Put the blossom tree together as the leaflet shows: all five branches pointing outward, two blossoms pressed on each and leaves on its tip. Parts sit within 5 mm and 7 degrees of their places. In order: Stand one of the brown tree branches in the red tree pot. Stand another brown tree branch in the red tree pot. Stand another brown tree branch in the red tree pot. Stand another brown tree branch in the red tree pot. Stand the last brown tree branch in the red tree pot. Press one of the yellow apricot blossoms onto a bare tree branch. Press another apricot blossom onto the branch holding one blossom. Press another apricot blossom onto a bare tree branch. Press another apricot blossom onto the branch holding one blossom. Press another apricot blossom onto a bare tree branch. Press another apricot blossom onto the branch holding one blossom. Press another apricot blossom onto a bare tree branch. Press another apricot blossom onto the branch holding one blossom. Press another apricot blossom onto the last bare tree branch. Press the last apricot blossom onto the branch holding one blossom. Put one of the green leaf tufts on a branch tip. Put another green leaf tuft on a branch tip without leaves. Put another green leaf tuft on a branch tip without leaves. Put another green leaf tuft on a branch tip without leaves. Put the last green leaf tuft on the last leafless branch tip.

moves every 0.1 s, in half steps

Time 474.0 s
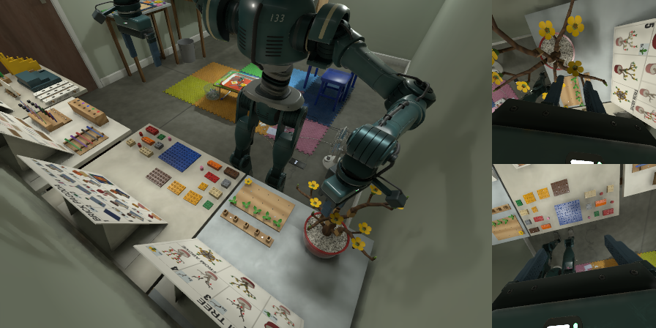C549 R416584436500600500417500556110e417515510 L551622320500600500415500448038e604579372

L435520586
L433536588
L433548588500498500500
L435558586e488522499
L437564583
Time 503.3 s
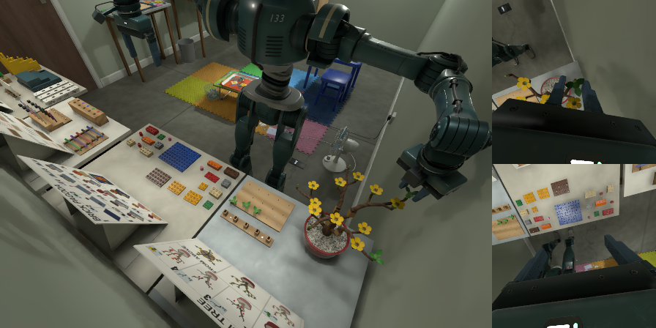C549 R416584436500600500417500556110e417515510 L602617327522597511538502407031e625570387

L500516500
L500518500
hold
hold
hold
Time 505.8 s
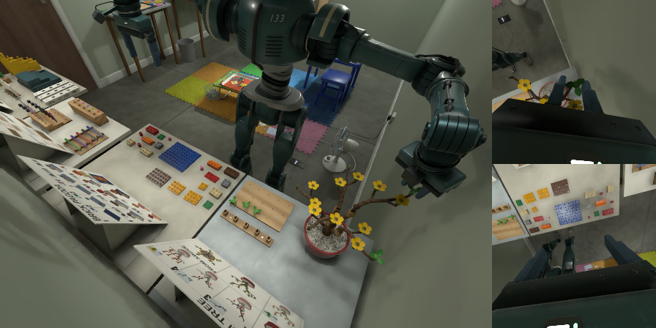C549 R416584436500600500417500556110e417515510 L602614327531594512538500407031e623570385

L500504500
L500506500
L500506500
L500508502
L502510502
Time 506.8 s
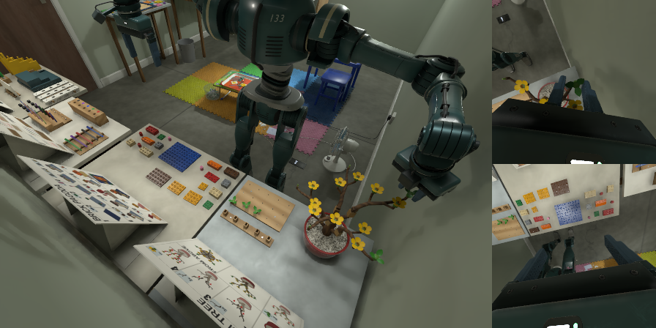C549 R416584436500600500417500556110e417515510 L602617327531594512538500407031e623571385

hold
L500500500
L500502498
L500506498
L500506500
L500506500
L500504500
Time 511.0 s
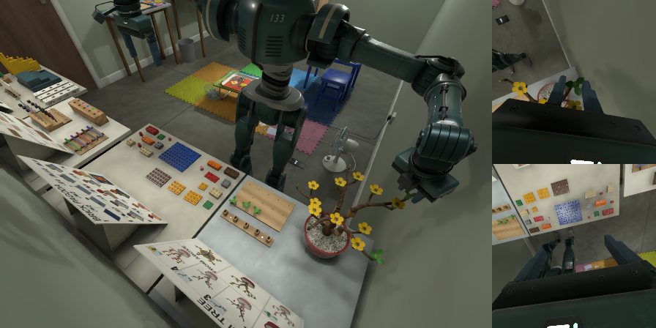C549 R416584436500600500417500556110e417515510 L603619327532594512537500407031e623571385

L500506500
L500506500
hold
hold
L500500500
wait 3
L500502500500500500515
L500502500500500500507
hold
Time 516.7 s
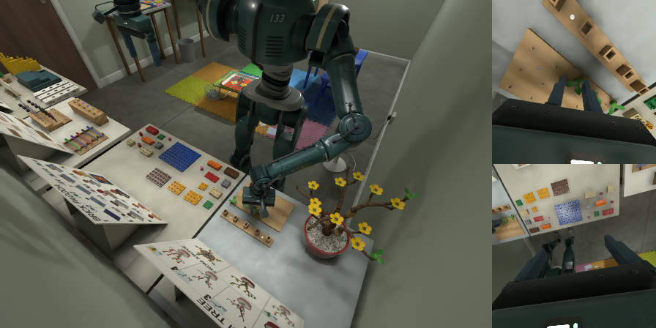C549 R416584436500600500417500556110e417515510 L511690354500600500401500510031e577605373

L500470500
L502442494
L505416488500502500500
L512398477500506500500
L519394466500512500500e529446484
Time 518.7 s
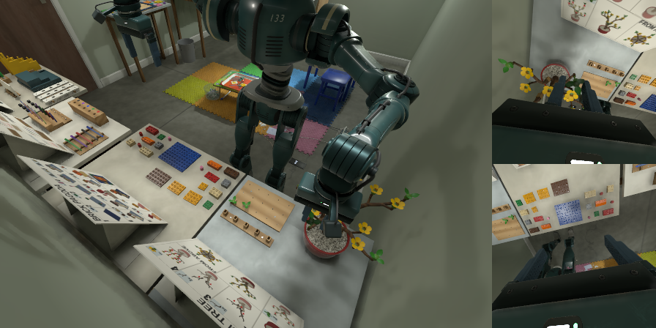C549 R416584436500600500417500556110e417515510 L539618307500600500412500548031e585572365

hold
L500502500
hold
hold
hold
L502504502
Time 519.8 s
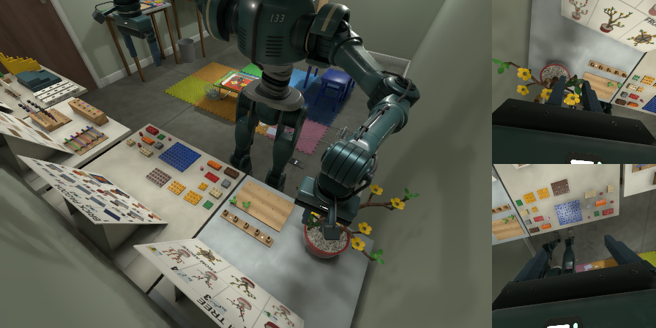C549 R416584436500600500417500556110e417515510 L539622308500600500412500548031e587574365

L500514500
L500514500
L500512500
hold
hold
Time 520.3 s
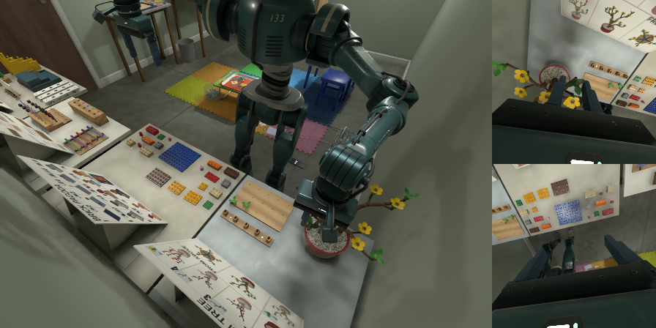C549 R416584436500600500417500556110e417515510 L539625308500600500412500548031e587575365

L500504500500502500514
L500504500500502500507
hold
hold
L500498500
L500486500
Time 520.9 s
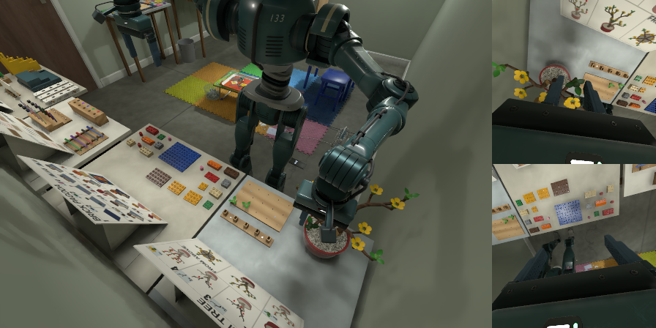C549 R416584436500600500417500556110e417515510 L539625308500600500413500548038e587575365

L502470500
L506460502
L516460505
L541462507500504500500
L571466510500508500500
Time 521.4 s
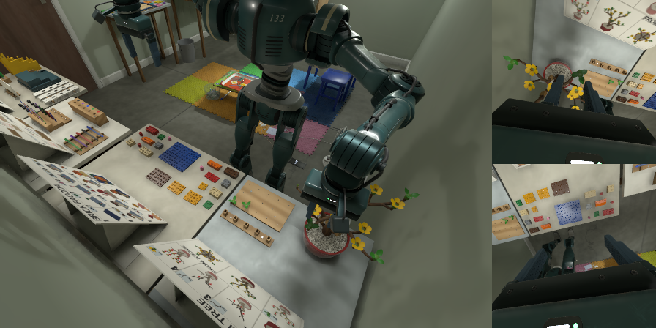C549 R416584436500600500417500556110e417515510 L544616309500600500413500549038e590572366

L593482512502512500500
L603504514502516500500
L601530514500518500500
L597548512500516500500
L579560510500514500500
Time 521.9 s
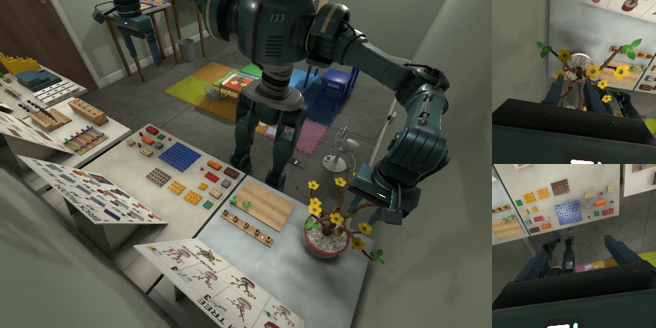C549 R416584436500600500417500556110e417515510 L569619311500600500421500561038e609572374

L557568505500510500500
L530558504
L512542503
L502522502
hold
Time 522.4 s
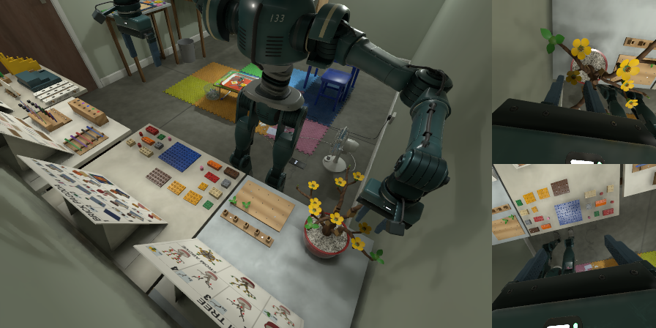C549 R416584436500600500417500556110e417515510 L578632312500600500423500564038e614575378

hold
hold
L498504498
L496512496
L498518496
L500522498
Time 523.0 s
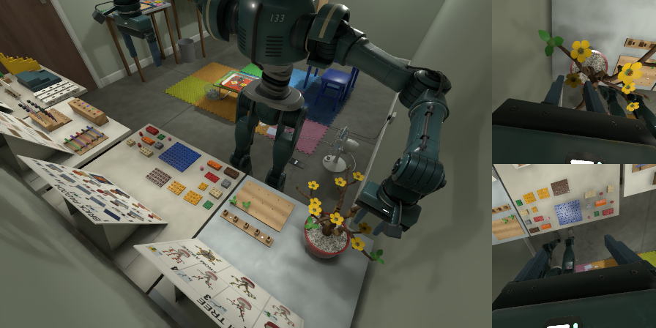C549 R416584436500600500417500556110e417515510 L577634312500600500423500564038e613576377

L500524500
L500524500
L500516500
hold
hold
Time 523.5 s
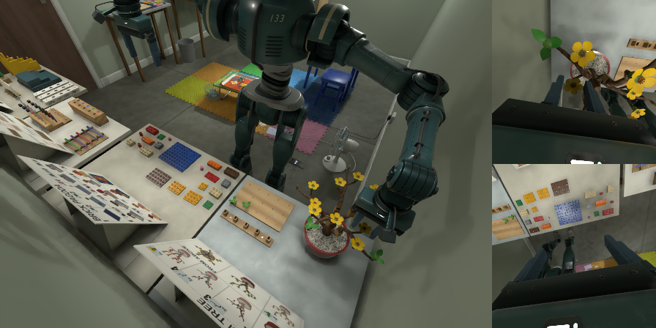C549 R416584436500600500417500556110e417515510 L577639312500600500423500564038e613577377

hold
L500500500500502500489
hold
hold
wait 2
L500500502498498500495
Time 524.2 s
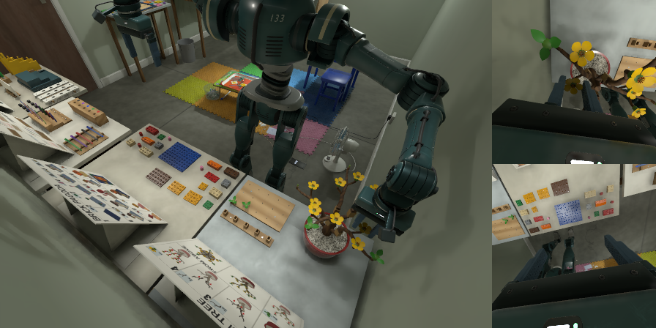C549 R416584436500600500417500556110e417515510 L577639312500600500424500565031e613577377

L500500504496498500500
L500502504496500502500
L500504500
L500504500
L500504500
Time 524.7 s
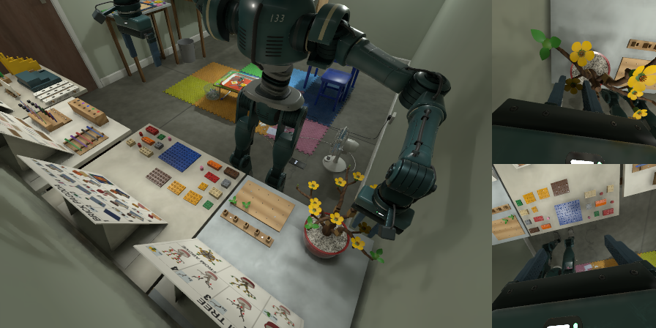C549 R416584436500600500417500556110e417515510 L577639312499600498424501565031e614577378

hold
hold
hold
L500502500500500500515
L500502500500500500507
L500500500
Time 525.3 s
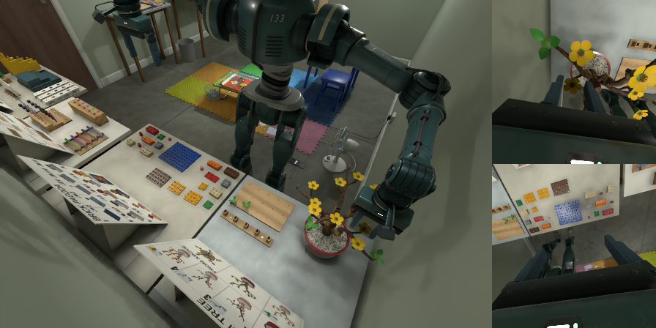C549 R416584436500600500417500556110e417515510 L577640312499600497424501565038e614577378

hold
L500492500
L500478500
L494466504502500502500
L485460511502498502500
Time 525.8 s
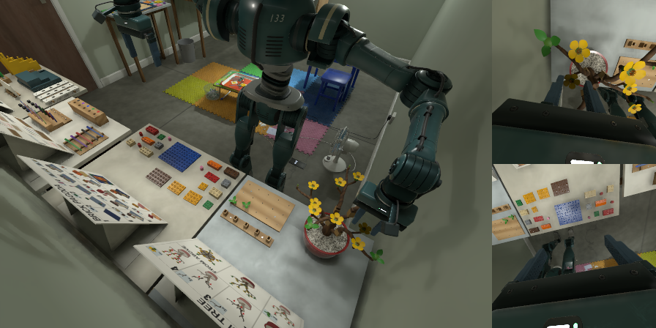C549 R416584436500600500417500556110e417515510 L576634313498600498424500564038e615576378

L466464525500494500500
L437474545500490500500
L412488557500484500500
L399508560502480500500
L394524559502476500500
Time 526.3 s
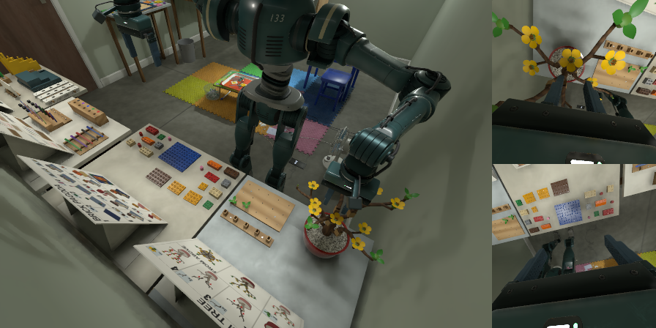C549 R416584436500600500417500556110e417515510 L557631326499600498416500554038e614576378

L394534559502474500500e460518475
L394540559502470500500e454520474
L398544556502468500500
L402552554502468500500
L404558552500468500500
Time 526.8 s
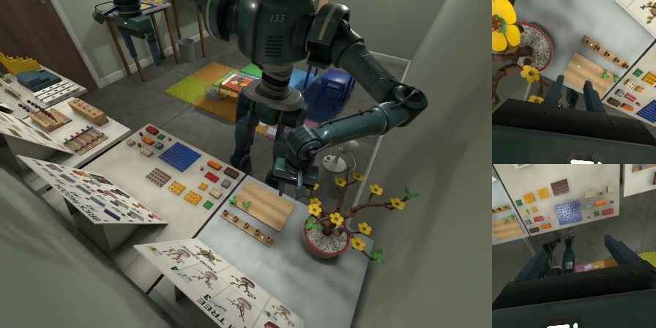C549 R416584436500600500417500556110e417515510 L530643342500600499404501528038e600583371

L404562550500466502500
L406566548502468502500
L410570548502468500500
L411574545500470500500e419542497
L413576543500474502500
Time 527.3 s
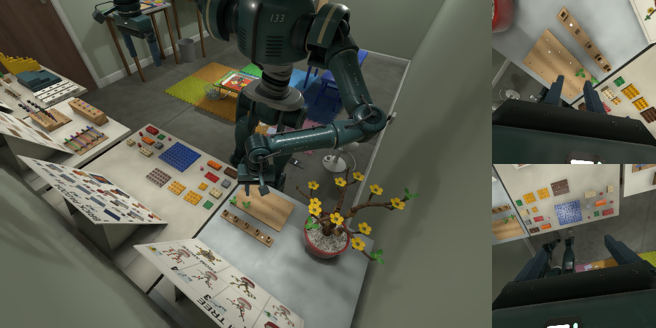C549 R416584436500600500417500556110e417515510 L505662355501600500400501500038e580595369

L415580541500476502500
L421582541500480500500
L431576536500484500500
L448564526500490502500
L473546514
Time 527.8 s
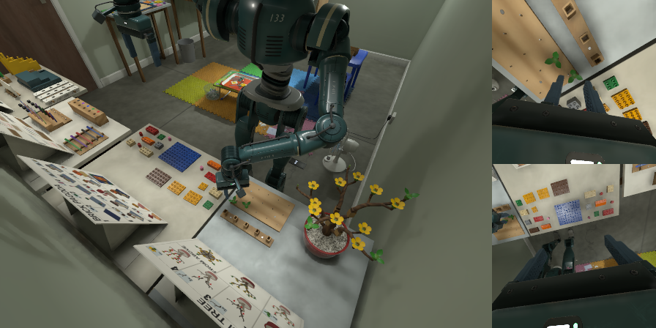C549 R416584436500600500417500556110e417515510 L488681365500600501401500485038e560607374

L490528505498498500500
hold
hold
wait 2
L500502500
L498512500
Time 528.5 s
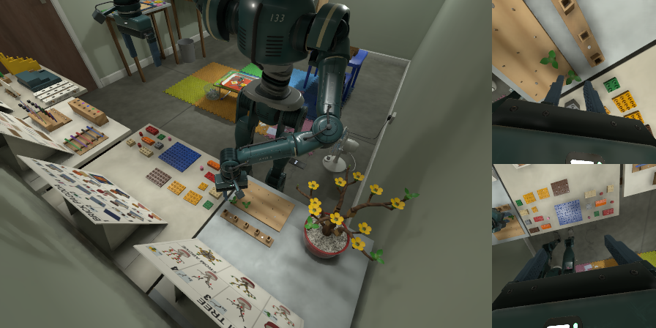C549 R416584436500600500417500556110e417515510 L487683365500600500401500485038e559608375

L498526500
L498532500
L500530500
L498518502
hold
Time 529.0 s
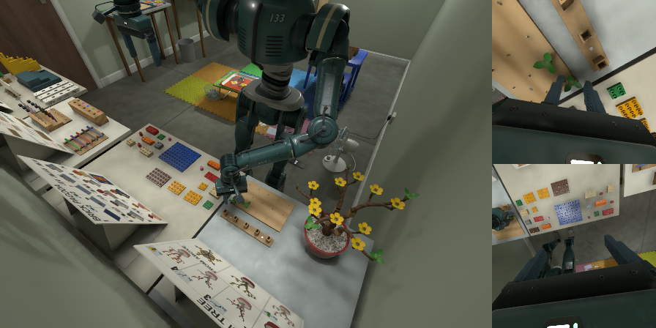C549 R416584436500600500417500556110e417515510 L487690365500600500401500485038e557611377

L500500500
hold
L500500500500500500489
L500500500
hold
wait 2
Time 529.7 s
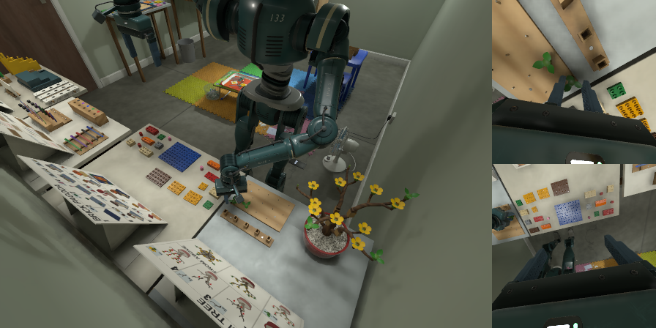C549 R416584436500600500417500556110e417515510 L487690365500600500401500485031e557611377

L500488500500500500496
L500474498
L508452497
L520432498
L540418499
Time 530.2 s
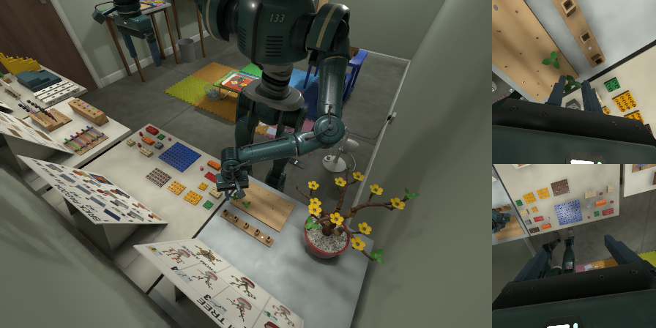C549 R416584436500600500417500556110e417515510 L489681365500600500401500485031e561608375

L562414499e572458474
L576414498
L584418499502502500500
L588422499
L594426498
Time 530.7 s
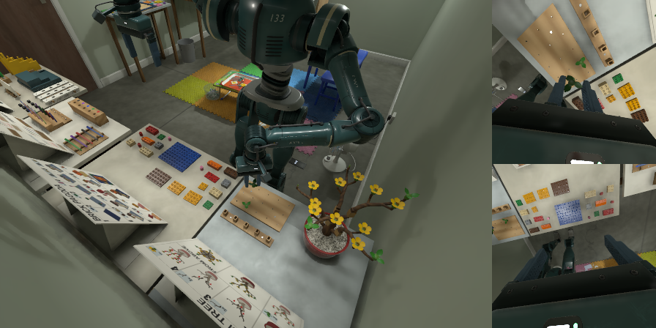C549 R416584436500600500417500556110e417515510 L508658364499600500401499486031e583597370

L596430498
L600434500502502498500
L602438500
L602440498
L604444496
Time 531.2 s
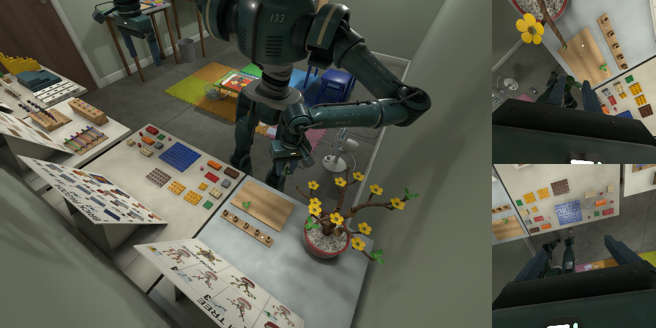C549 R416584436500600500417500556110e417515510 L534641363500600500401500486031e608584376

L606448497
L608452499502502500500
L608454499
L610456497
L608462497500500498500
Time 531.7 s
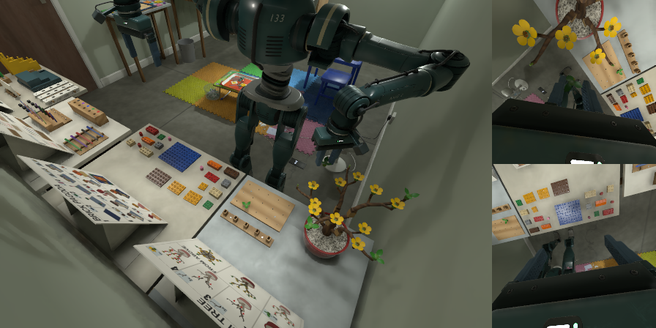C549 R416584436500600500417500556110e417515510 L563628362500600501401500487031e631567394

L592470498
L574478498e531468560
L546492498e517488535
L522504498
L508508499
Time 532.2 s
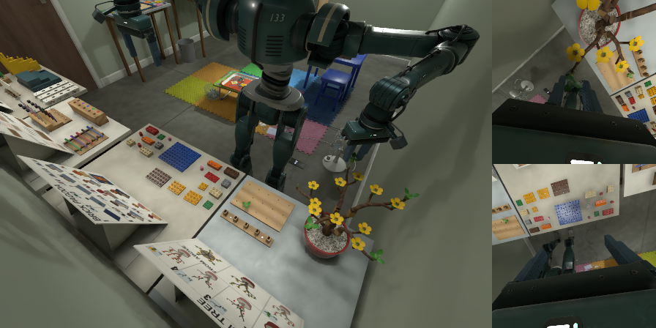C549 R416584436500600499417500556110e417515510 L580623361500600501401500488031e638560407

L502504500
hold
hold
hold
L498506498
L498514498
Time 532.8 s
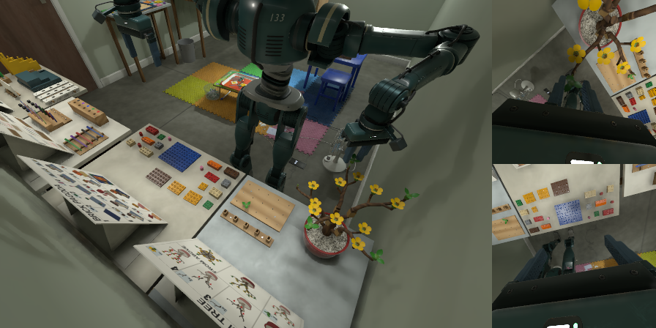C549 R416584436500600500417500556110e417515510 L580625361500600501401500487031e638560406

L498516498
L498514498
L500514500
L500514500
L500514500
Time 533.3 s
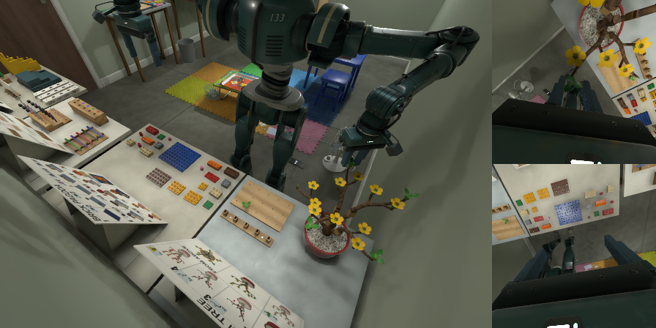C549 R416584436500600500417500556110e417515510 L580629361500600501401500487031e638560405

L500514500
hold
hold
L500504500
hold
L500500500
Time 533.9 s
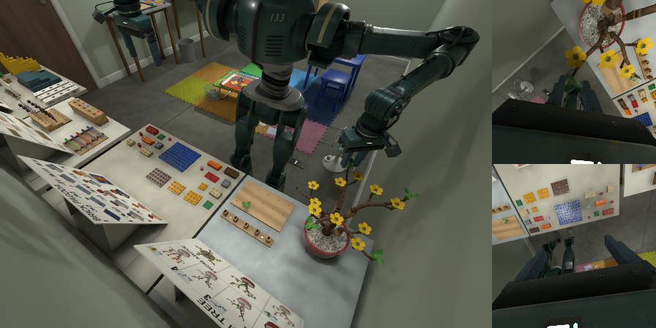C549 R416584436500600500417500556110e417515510 L580630361500600500401500487031e638560405

hold
hold
hold
L500502498500500500515
L500502498500500500507
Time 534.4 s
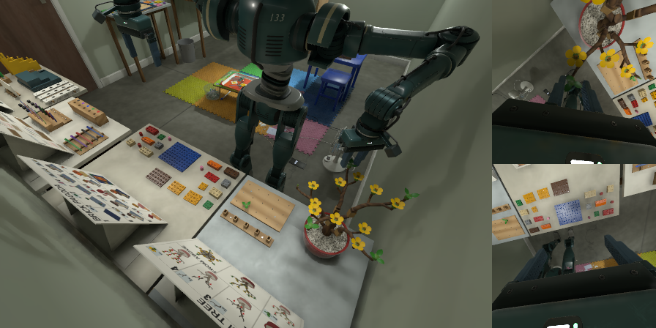C549 R416584436500600500417500556110e417515510 L580630361500600501401500487033e638560405

hold
hold
hold
L500490500
L500478500
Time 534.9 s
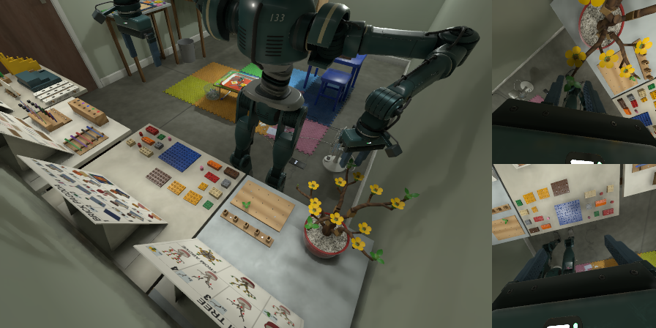C549 R416584436500600500417500556110e417515510 L580628361500600501401500487038e638560405

L492468501500502500500
L480466500500506500500
L450474500500514500500
L418486499500524500500
L395506497500536500500
